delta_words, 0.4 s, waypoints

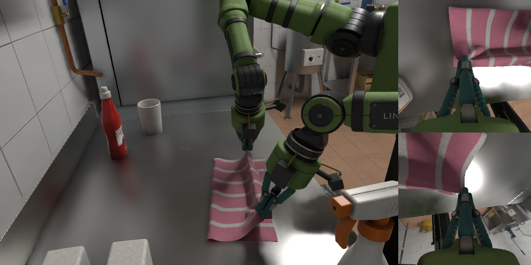R 104 421 712, 4 94 34, -81 -17 56, 5. L 100 416 453, -40 91 4, -36 -20 91, 4. Camera 476, -3 46 89, 100 7 0

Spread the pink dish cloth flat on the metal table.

R right 7 down 7 away 1 tipright 1 open 2 L right 1 down 8 away 2 tipnear 1 close 4
